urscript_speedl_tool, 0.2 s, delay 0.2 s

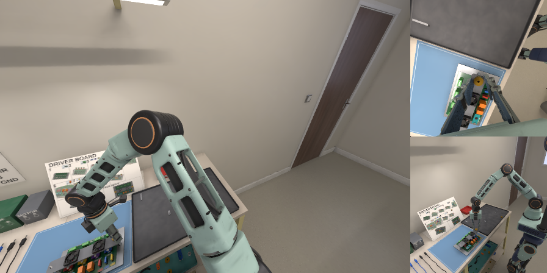R -380 649 284, 0 100 0, 86 0 -51, 32. Base. Camera 743, 0 51 86, 100 0 0

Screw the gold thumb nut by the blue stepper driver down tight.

speedl(in_tool([0.002, -0.003, -0.001, 0.00, 0.01, -1.94]), a=5)
rq_move(195)
set_base([0.000, 0.000, 0.00])
